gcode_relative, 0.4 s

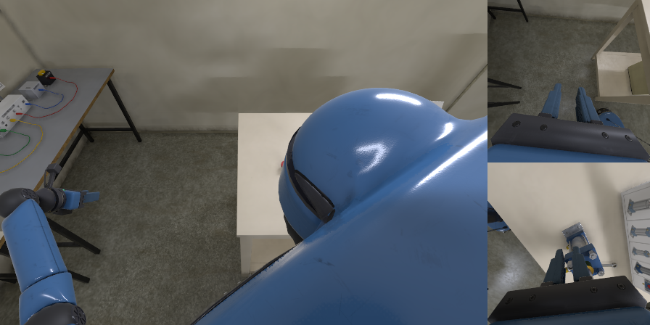R 59 -757 172, 0 0 -100, 43 -90 0, 18. L 723 9 207, 31 -48 -82, -84 -54 0, 30. Base. Head -48 52. Camera 81 -56 876, 41 -46 -79, -74 -67 0

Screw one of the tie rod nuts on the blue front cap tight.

T1 G91 G1 X-16.8 Y14.0 Z-0.4 A-0.1 B0.1 C51.2 S18.2
